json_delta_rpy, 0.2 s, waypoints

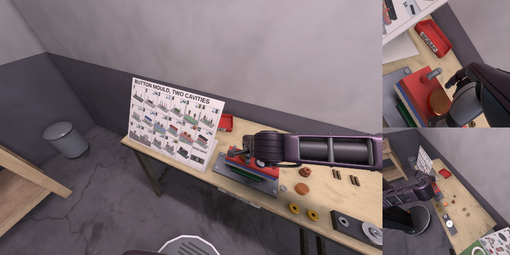R 462 -25 126, 3 -11 -99, 96 29 0, 35, tips 13 6 105, 13 72 106, 5 37 62, -8 34 55, -18 33 50. Base. Camera 124 32 558, 63 30 -72, 43 -90 0

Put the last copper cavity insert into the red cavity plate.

{"arm": {"position": {"x": 1.0, "y": -19.8, "z": 43.5}, "rotation": {"roll": 0.2, "pitch": -0.1, "yaw": 0.0}, "thumb": {"thumb_x": 0.0, "thumb_y": -0.5, "thumb_z": 0.0}, "index": {"index_x": 0.0, "index_y": 0.3, "index_z": 0.0}, "middle": {"middle_x": 0.0, "middle_y": 0.1, "middle_z": -0.3}, "ring": {"ring_x": 0.0, "ring_y": 0.0, "ring_z": 0.4}, "little": {"little_x": -0.6, "little_y": 0.1, "little_z": -0.7}}, "base": {"forward": -0.2, "left": -0.1, "turn_left": 0.0}}
